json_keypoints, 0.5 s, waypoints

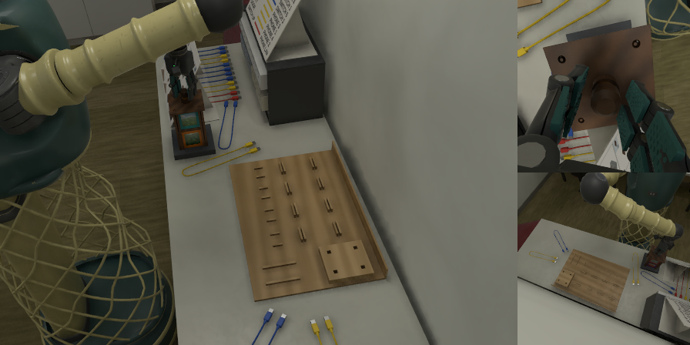R 495 146 1062, 0 0 -100, -83 56 0, 44. Base. Camera 367 -1327 2068, 17 70 -70, 96 -29 -5
{"arm": {"points": [495.7, 146.2, 1182.0, 521.9, 128.1, 1061.9, 468.8, 164.2, 1062.0]}, "base": [0.0, 0.0, 0.000]}

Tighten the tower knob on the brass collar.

{"arm": {"points": [495.4, 146.7, 1182.6, 525.0, 135.0, 1062.5, 465.2, 158.4, 1062.7]}, "base": [0.1, 0.0, 0.000]}
